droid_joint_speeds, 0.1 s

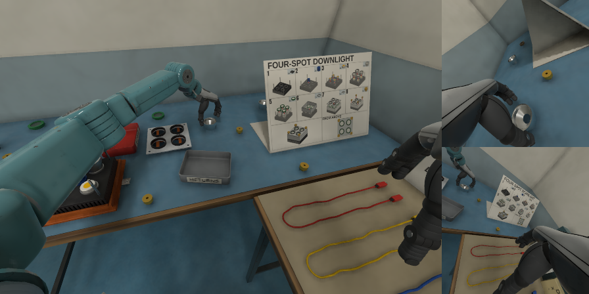R joints 119 28 -62 133 86 -115 99, 399 -93 250, 0 0 -100, 100 0 0, 96, tips 15 -12 123, 21 106 124, 4 106 125. L joints 89 40 -62 52 73 -60 -6, 730 363 47, 0 0 -100, -97 23 0, 73, tips 15 -3 124, 21 -91 125, 4 -91 125. Torso joints 178. Base. Camera 201 39 438, 67 35 -66, 46 -89 0

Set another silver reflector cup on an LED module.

[0.00, -0.01, 0.00, 0.00, 0.00, 0.00, 0.00, 0.00, 0.000, 0.000, 0.000, 0.000, 0.000, 0.000, 0.000, 0.000, 0.000, -0.06, -0.02, 0.01, -0.06, 0.00, 0.07, -0.05, 0.33, 0.000, -0.047, 0.000, 0.000, 0.051, 0.000, 0.000, 0.041, 0.000, 0.000, 0.000, 0.000, 0.00]
